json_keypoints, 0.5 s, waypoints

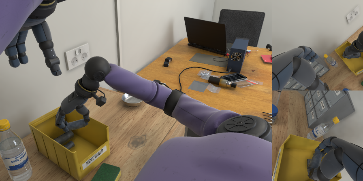R 571 -233 153, 6 -18 -98, 72 68 -8, 46, tips 16 12 105, 26 73 106, 7 73 106. L 471 -79 433, 0 0 -100, -100 0 0, 83, tips 17 11 104, 26 -92 107, 7 -92 107. Camera 115 160 591, 45 -75 -49, -86 -50 -1
{"right": {"points": [563.6, -211.6, 270.7, 547.0, -255.6, 155.5, 594.5, -210.6, 150.2], "thumb": [16.3, 12.3, 105.2], "index": [26.3, 73.5, 106.5], "middle": [7.2, 73.5, 106.5]}, "left": {"points": [471.0, -79.0, 552.7, 419.4, -78.8, 432.8, 522.0, -78.7, 432.6], "thumb": [16.8, 10.8, 104.2], "index": [26.3, -91.8, 106.6], "middle": [7.2, -91.8, 106.6]}}

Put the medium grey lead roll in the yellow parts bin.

{"right": {"points": [562.1, -214.5, 168.2, 550.4, -254.2, 52.8, 587.0, -219.6, 48.3], "thumb": [18.8, 42.0, 97.7], "index": [26.3, 47.8, 99.4], "middle": [7.2, 57.8, 103.5]}, "left": {"points": [470.9, -79.1, 552.8, 419.4, -79.0, 432.8, 522.0, -78.9, 432.7]}}
